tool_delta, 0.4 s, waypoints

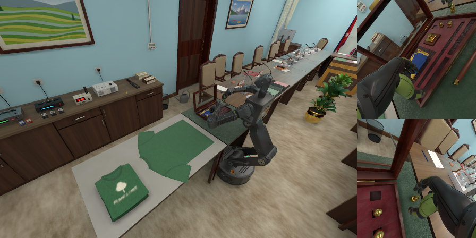R 677 1061 1811, 0 100 0, -3 0 100, 49, tips 15 15 124, 24 79 126, 6 79 125, -10 40 66, -21 39 60. L 474 1043 1450, 0 100 0, 29 0 -96, 56, tips 15 -11 124, 21 -83 125, 4 -82 125, -12 -83 122, -28 -85 109. Base. Camera 1147, 2 62 79, 100 -4 0

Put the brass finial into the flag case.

R474529530500500500501t500500500i500500500m500500500r500500500l501500499 L500500500500500500499t500500500i500500500m500500500r500500500l500500500 B500500500
